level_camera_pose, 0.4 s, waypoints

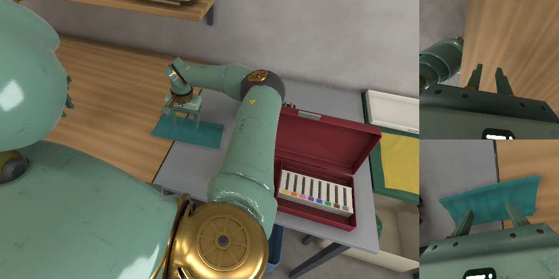R -80 623 572, 0 100 0, -97 0 25, 72. L -449 529 541, 0 100 -1, 25 1 97, 30. Base. Camera 686, 1 78 62, 100 -1 0
R480656393500600500403500525072 L388632385500600499525501597030 B500500500

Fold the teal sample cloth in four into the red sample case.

R482668397501600500403500525072
